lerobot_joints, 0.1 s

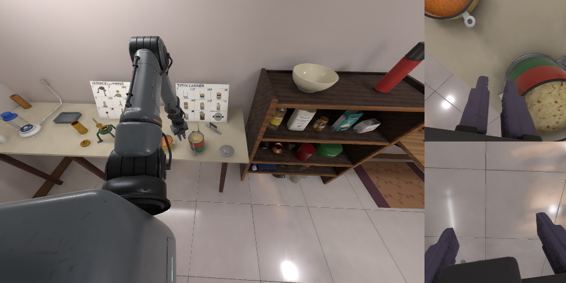R joints 25 1 -1 75 5 -100 -5, 574 -254 887, 0 0 -100, 0 -100 0, 94. L joints -12 114 -77 97 0 16 29, 79 700 914, 0 0 -100, 91 41 0, 19. Torso joints 514. Base. Head 80 52. Camera 173 74 1640, 11 61 -79, 98 -17 0
{"right_j1.pos": 25.2, "right_j2.pos": 0.6, "right_j3.pos": -0.8, "right_j4.pos": 74.9, "right_j5.pos": 5.3, "right_j6.pos": -100.1, "right_j7.pos": -4.8, "right_grip.pos": 100, "left_j1.pos": -11.9, "left_j2.pos": 113.6, "left_j3.pos": -77.4, "left_j4.pos": 97.0, "left_j5.pos": 0.3, "left_j6.pos": 15.8, "left_j7.pos": 29.1, "left_grip.pos": 20, "t1.pos": 513.7, "forward.pos": 0.0, "left.pos": 0.0, "turn_left.pos": 0.0, "pan.pos": 80.0, "tilt.pos": 52.1}

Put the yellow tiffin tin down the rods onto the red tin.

{"right_j1.pos": 25.2, "right_j2.pos": 0.7, "right_j3.pos": -0.8, "right_j4.pos": 74.9, "right_j5.pos": 5.3, "right_j6.pos": -100.1, "right_j7.pos": -4.8, "right_grip.pos": 100, "left_j1.pos": -9.6, "left_j2.pos": 112.6, "left_j3.pos": -81.1, "left_j4.pos": 96.0, "left_j5.pos": 1.4, "left_j6.pos": 16.6, "left_j7.pos": 37.3, "left_grip.pos": 25, "t1.pos": 513.8, "forward.pos": 0.0, "left.pos": 0.0, "turn_left.pos": 0.0, "pan.pos": 79.9, "tilt.pos": 52.1}
